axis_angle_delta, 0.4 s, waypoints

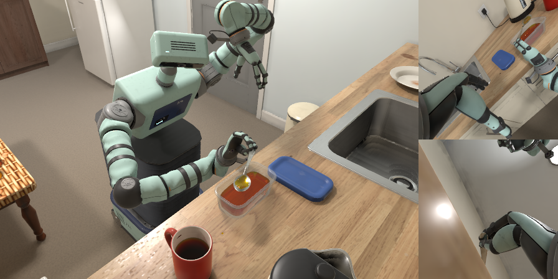R 667 -111 88, 91 -25 32, -29 16 94, 0, tips 12 34 104, 20 42 105, 6 43 105. L 503 66 164, 0 0 -100, -100 0 0, 81, tips 13 10 103, 18 -89 104, 3 -90 105. Camera 1048 -659 616, -56 57 -60, 71 70 0

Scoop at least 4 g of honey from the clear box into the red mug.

right position: -0.7 -4.0 2.5; rotation: 0.17 0.08 0.98 6.7; gripper: 0.0; thumb: 0.4 2.7 -1.4; index: -0.5 -1.8 -1.0; middle: -0.2 -1.2 -0.8
left position: 0.0 0.0 0.0; rotation: 0.88 0.34 -0.34 0.2
